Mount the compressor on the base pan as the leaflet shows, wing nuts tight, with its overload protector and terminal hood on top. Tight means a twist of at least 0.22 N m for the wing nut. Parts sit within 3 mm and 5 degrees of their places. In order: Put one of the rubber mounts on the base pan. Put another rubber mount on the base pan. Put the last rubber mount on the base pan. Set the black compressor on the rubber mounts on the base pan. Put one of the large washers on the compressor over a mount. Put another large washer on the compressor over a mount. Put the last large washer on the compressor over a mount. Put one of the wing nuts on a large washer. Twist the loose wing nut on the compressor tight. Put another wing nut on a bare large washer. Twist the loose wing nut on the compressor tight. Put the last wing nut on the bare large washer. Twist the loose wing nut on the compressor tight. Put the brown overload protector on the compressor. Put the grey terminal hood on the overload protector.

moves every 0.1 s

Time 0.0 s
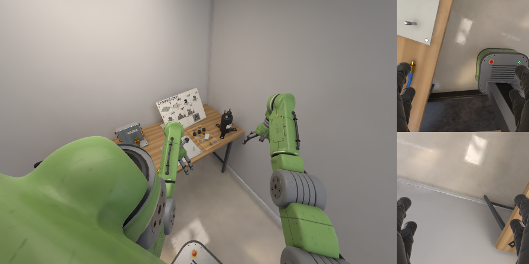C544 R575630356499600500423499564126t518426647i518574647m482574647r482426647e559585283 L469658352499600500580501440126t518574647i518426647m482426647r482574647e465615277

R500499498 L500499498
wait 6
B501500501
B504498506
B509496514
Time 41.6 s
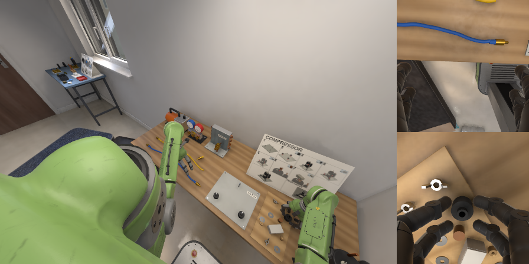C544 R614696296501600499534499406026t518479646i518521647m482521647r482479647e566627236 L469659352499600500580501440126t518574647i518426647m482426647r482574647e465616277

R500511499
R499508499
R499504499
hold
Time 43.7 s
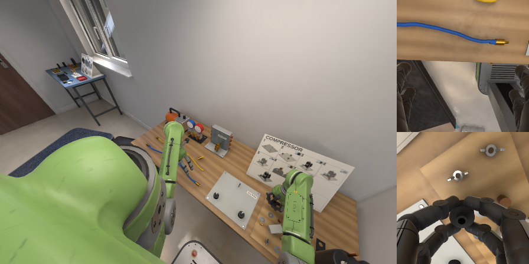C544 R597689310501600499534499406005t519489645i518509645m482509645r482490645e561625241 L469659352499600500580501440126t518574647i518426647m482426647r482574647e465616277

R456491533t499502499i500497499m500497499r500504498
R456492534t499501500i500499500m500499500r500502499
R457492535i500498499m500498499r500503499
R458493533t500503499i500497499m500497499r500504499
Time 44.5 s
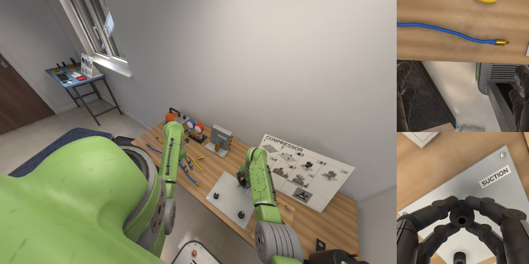C544 R562686337502600499534498406007t519488645i518510645m482510645r482489645e551619260 L469659352499600500580501440126t518574647i518426647m482426647r482574647e465616277

R489504508t499502499i501497499m501497499r501504499
Rt499503499i501495498m501495498r501505498
R500500499
Ri501496499m501496498r501504498
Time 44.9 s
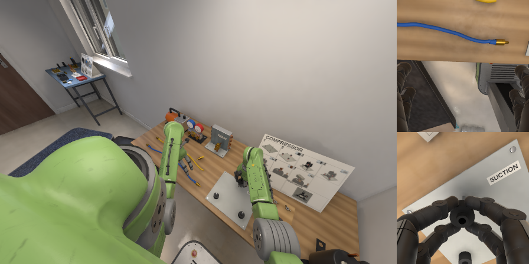C544 R559687339502600499534499406006t518488645i518510645m482510645r482490645e550618262 L469659352499600500580501440126t518574647i518426647m482426647r482574647e465616277

Rt500502499i501497499m501496498r501504499
Ri501497499m501497499
R500499497i501497499m501497499
R500500496i501497499m501497499
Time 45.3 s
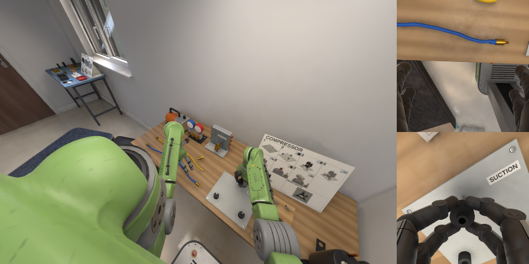C544 R559687339501600499534499406006t519488645i518510645m482510645r482489646e550618262 L469659352499600500580501440126t518574647i518426647m482426647r482574647e465616277

R500501497i501497499m501497499
R500502497
R501502497
R502502497
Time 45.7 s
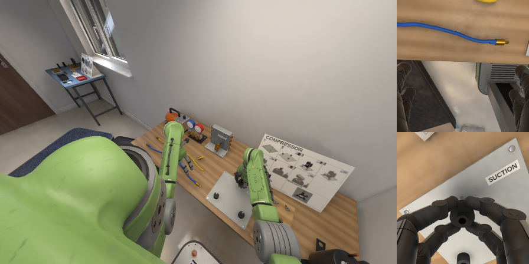C544 R560688338501600499534499406006t519488645i518510645m482510645r482490646e550619261 L469659352499600500580501440126t518574647i518426647m482426647r482574647e465616277

R500501498
R499500498
R498500498
R498501499
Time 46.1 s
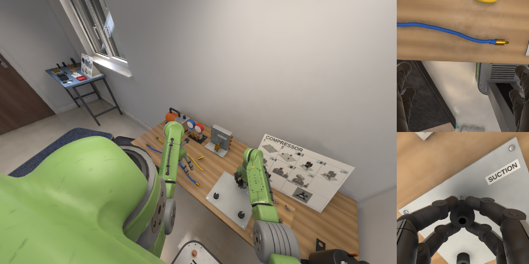C544 R559688338501600499534499406006t519488645i518510645m482510645r482490646e550619261 L469659352499600500580501440126t518574647i518426647m482426647r482574647e465616277

R500501500
R501501500i501497499m501496499r501504499
R501501498
R500501497i501497499m501496498r501504498
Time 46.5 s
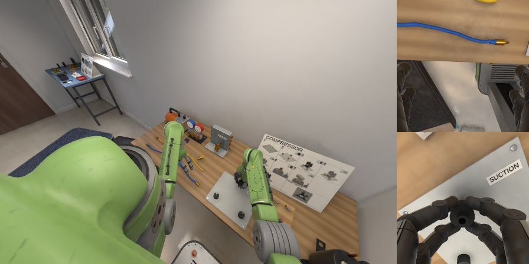C544 R559689338501600499534499406006t519488645i518510645m482510646r482489646e550619261 L469659352499600500580501440126t518574647i518426647m482426647r482574647e465616277

R500500498
Rt499501500i501498499m501497498r501503498
Ri501497499m501497499r501503499
Rt499502499i501496498m501496498r501505498
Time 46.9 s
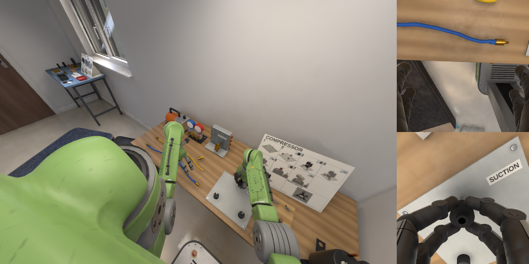C544 R559689338501600499534499406007t518487646i518510645m482510645r482489645e550619261 L469659352499600500580501440126t518574647i518426647m482426647r482574647e465616277

R500504499t499503499i501495498m501495498r501505498
R500511499i501496498m501496498r501505498
R500515499i501496498m501495498r501506498
R499516499i501496499m501495498r501506498
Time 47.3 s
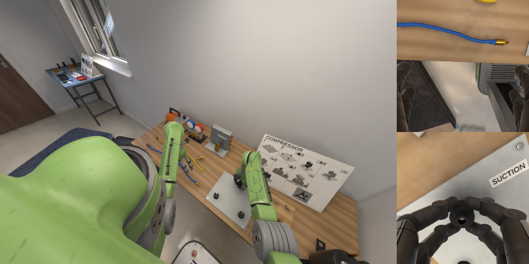C544 R559694339501600499534499406006t518487646i518510645m482510645r482490645e550620262 L469659352499600500580501440126t518574647i518426647m482426647r482574647e465616277

R499516499
R500515498i501496499m501495498r501505498
R500510498i501496498m501496498r501505498
R500505498t500502499i501496498m501496498r501504498
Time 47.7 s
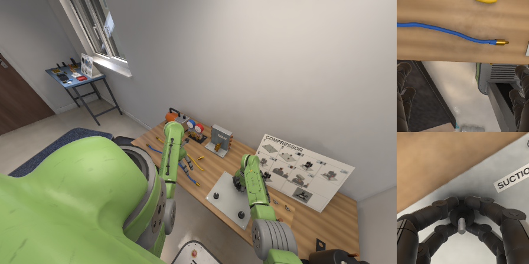C544 R559700338501600499534499406006t518488646i518510645m482510645r482490645e550621262 L469659352499600500580501440126t518574647i518426647m482426647r482574647e465616277

Ri501497499m501497499r501504499
Ri501497499m501496499r501504499
Rt499503499i501495498m501495498r501506498
Rt500502500i501497499m501497499r501503499
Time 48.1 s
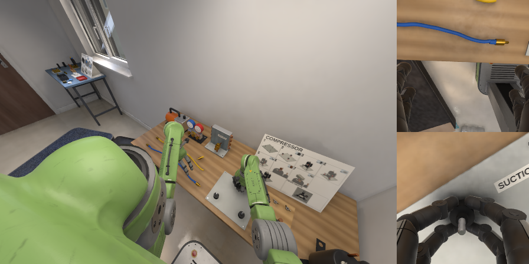C544 R559700339501600499534499406007t519488645i518510645m482510645r482490646e550621262 L469659352499600500580501440126t518574647i518426647m482426647r482574647e465616277

Rt500499500i500499500m500500499r500500499
Ri500501500m500501500r500499500
Rt500498500i500502500m500502500r500498500
Rt500497500i500503500m500503500r500498500
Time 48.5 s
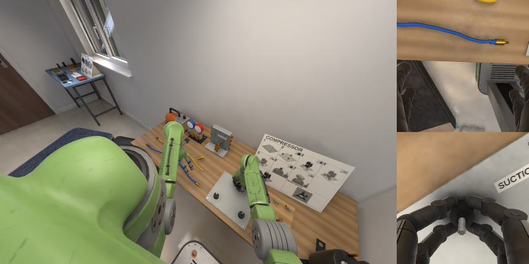C544 R559700339501600499534499406010t519486646i518512645m482511645r482487646e550621262 L469659352499600500580501440126t518574647i518426647m482426647r482574647e465616277

Rt500497500i500503500m500503500r500497500
Rt500493500i500508500m500508500r500493500
Rt500495500i500510500m500507501r500492500
Rt500497501i500507501m500506502r500494501
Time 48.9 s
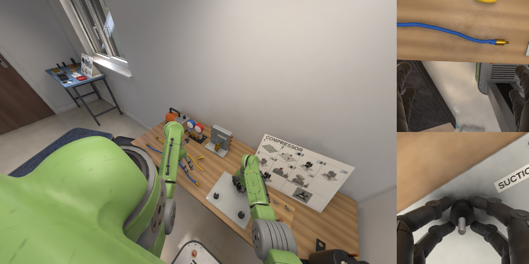C544 R559700338501600499534499406022t519480646i518518645m482517645r482482646e550621262 L469659352499600500580501440126t518574647i518426647m482426647r482574647e465616277

Rt500499501i500503501m500504501
hold
hold
R500490499t500497500i500502500m500503500r500497500 L506500501502505500500
R501478498t500492500i500508500m500509500r500492500 L513501504503510501500
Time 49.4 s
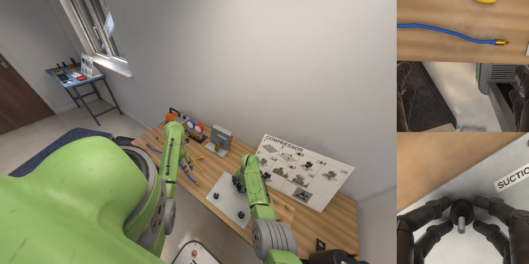C544 R559699339501600499534499406027t519478647i518522646m482521646r482478647e550621262 L470659353499600501578501437126t518574647i518426647m482426647r482574647e465617277

R503467494500502500500t500486500i500514500m500514500r500487500 L519502507505515502500
R508461487500504500500t500483500i500517500m500517500r500483500 L524503508507521502500e504516503
R516461475499506500500t500482500i500518500m500518500r500482500 L529503502508526503500e504520497
R523465462499508500500t500483500i500519500m500519500r500481500 L534503495509529503500
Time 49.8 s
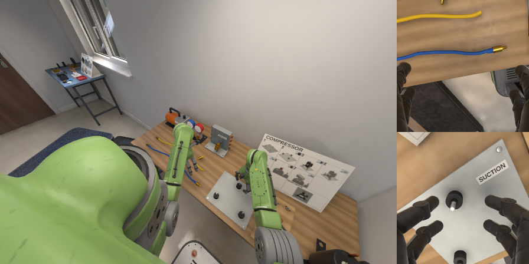C544 R563683333502600500529500404063t519460647i518539647m482539647r482461647e551621255 L480660356497599511556510418126t518574647i518426647m482426647r482574647e467623277

R529469455499510500500t500483500i500519500m500519500r500481500 L536503490510532503500
R532474454499510501500t500484500i500519500m500519500r500481500 L535505488511532503500
R535477456498509500500t500486500i500517500m500517500r500483500 L534506486511532503500
R536480457498509500500t500488500 L534507486511532504500
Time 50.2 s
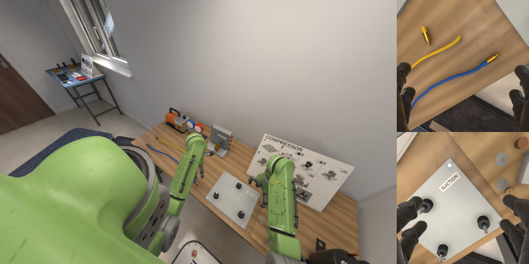C544 R574673317501600501517501401102t519441647i518559647m482559647r482441647e553622241 L494662353500597525517524405126t518574647i518426647m482426647r482574647e466630270

R535482457498509500500t500492499 L534507484511532504500
R534485456498509500500 L534507482511532503500
R534486455499508500500t500499500 L532506479511531503500
R534487454499507500500t500501500 L530505477511530504500
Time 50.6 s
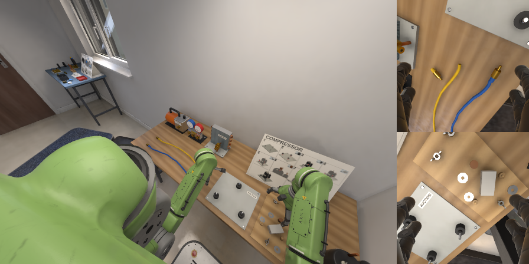C544 R591664297501600500503500400120t519431646i518567647m482567647r482433647e555620229 L511665345511591540465541416126t518574647i518426647m482426647r482574647e461635262

R535487453498507500500 L533506479512530504500
R536488453498507500500e502484482 L536507483513530503500e488511494
R537490453499507500500e503488484 L536507485513529502500e494507498
R538491453499506500500e505495488 L535506485512528502500e490505498
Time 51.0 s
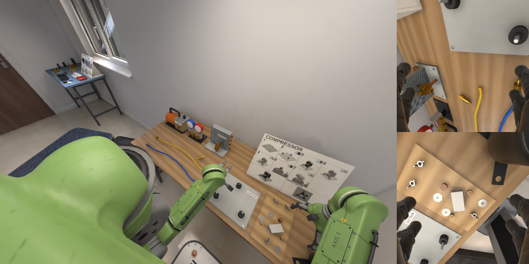C544 R604659280500600500494500400118t519433647i518567647m482567647r482433647e556616222 L525667339523585548434550443126t518574647i518426647m482426647r482574647e455638260

R538493453499505499500e507497491 L531505484511524502500e492504500
R536496454498504499500e509499492 L526503486510519502500e496502500
R534498458499503500500 L520502489507514501500
R530499465499502500500 L514501493505510500500
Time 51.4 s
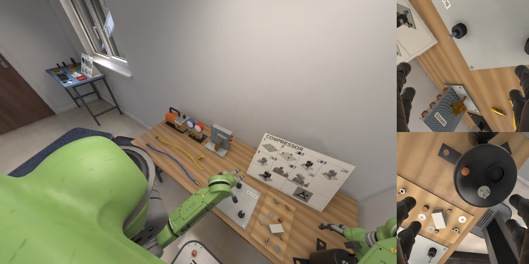C544 R622656259500600500487500401118t519433647i518567647m482567647r482433647e560614218 L539668332537578551418553478126t518574647i518426647m482426647r482574647e453638260

R523502474 L507501496
R515504483 L502500498501502499500
R507503491
L498499500
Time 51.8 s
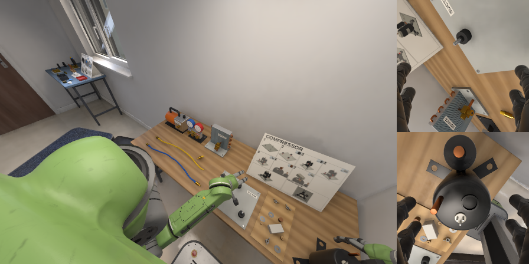C544 R629657251500600499486499401118t519433647i518567647m482567647r482433647e563614217 L541668331540576551417554484126t518574647i518426647m482426647r482574647e452638260

R499499499
hold
hold
hold
R499500500
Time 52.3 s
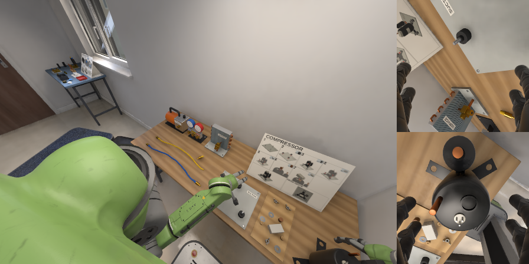C544 R629657251500600499486499401118t519433647i518567647m482567647r482433647e563614217 L541668331540576551418554484126t518574647i518426647m482426647r482574647e452638260

L498499499
hold
hold
hold
R499508500
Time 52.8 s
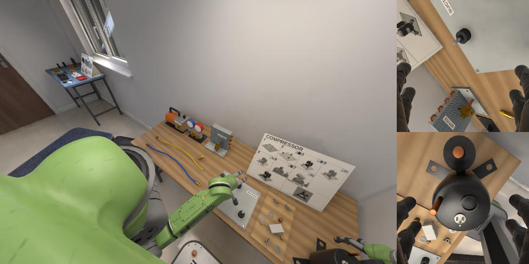C544 R629657251500600499486499401118t519433647i518567647m482567647r482433647e563614217 L541668331540576551418554484126t518574647i518426647m482426647r482574647e452638260

R499517501
R499520501
R499518501
R499516499
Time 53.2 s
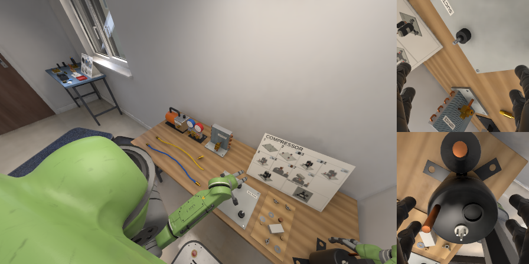C544 R629665251500600499486499401118t519433647i518567647m482567647r482433647e562619217 L541668331540576551418554484126t518574647i518426647m482426647r482574647e452638260

R499511498
R499505498
R499501499
hold
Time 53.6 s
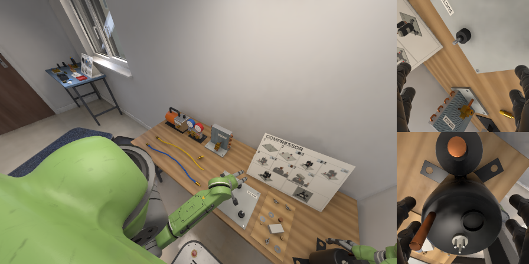C544 R629669251500600499486499401118t519433647i518567647m482567647r482433647e562620217 L541668331540576551418554484126t518574647i518426647m482426647r482574647e452638260

hold
Rt500503500i500498500m500498500r500502500
Rt500505500i500496500m500496500r500504500
Rm500496500
Rt500503500i500496500m500496500r500503500
Ri500496500m500496500r500503500
Rt500502500i500496500m500496500r500503500
Rt500502500i500496500m500496500r500503500
Rt500503500i500496500m500496500r500503500
Rt500503500i500496500m500496500r500503500
